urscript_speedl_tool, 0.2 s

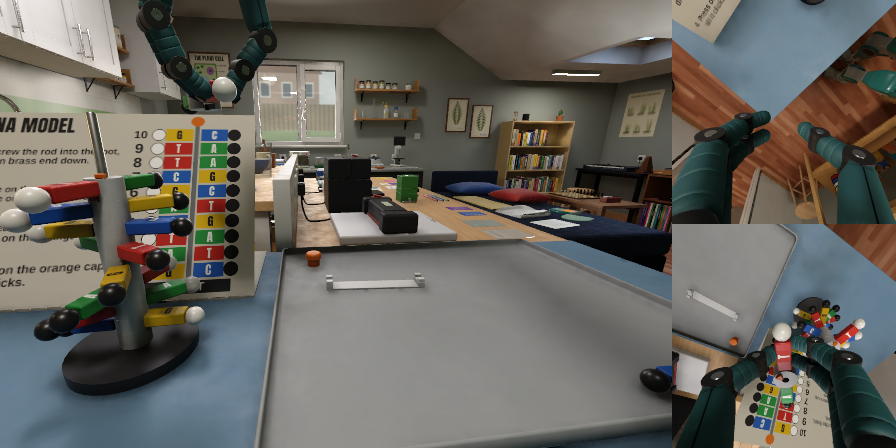R -108 -53 286, -9 99 11, -79 0 -61, 11, tips 0 -15 144, 12 13 146, -12 13 147. L -449 -75 100, 0 100 -1, 75 0 -66, 30, tips 0 24 145, 12 -23 147, -12 -23 147. Base. Head -24 15. Camera 217, 0 26 97, 100 0 0

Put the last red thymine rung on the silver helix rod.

speedl(in_tool([0.035, 0.278, -0.048, 0.07, -0.03, 0.43]), a=5) # right
rq_move(255) # right
set_thumb([0.000, 0.000, 0.000]) # right
set_index([0.000, 0.000, 0.000]) # right
set_middle([0.000, 0.000, 0.000]) # right
speedl(in_tool([0.000, 0.000, 0.000, 0.00, 0.00, 0.00]), a=5) # left
rq_move(195) # left
set_thumb([0.000, 0.000, 0.000]) # left
set_index([0.000, 0.000, 0.000]) # left
set_middle([0.000, 0.000, 0.000]) # left
set_base([0.000, 0.000, 0.00])
set_head([0.00, 0.00])
